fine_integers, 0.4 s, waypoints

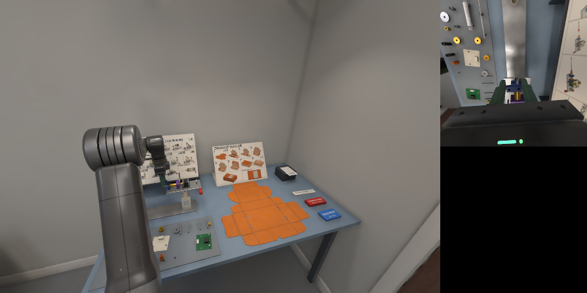R 602 -230 216, 0 0 -100, 93 -36 0, 33. Camera -96 -59 707, 71 -58 -40, -63 -78 0
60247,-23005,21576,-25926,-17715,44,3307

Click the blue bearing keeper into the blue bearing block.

60618,-24427,20908,-26369,-17021,50,2347
